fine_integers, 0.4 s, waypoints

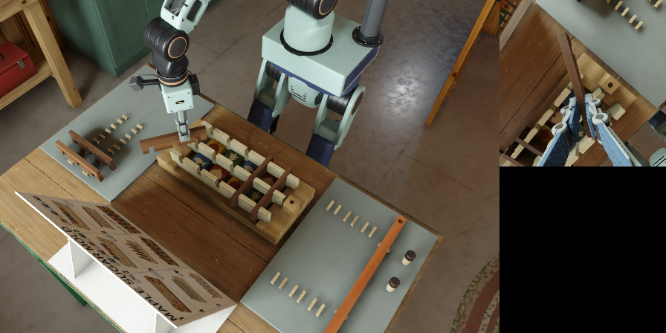R 480 -63 149, 0 0 -100, -58 -82 0, 11. Base. Camera 935 483 999, -46 -34 -82, -61 79 1
48032,-6301,14883,-29932,9468,-24,1090,0,0,0

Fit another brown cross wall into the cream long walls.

43282,3964,14374,-31307,1858,10,606,4,-1,0
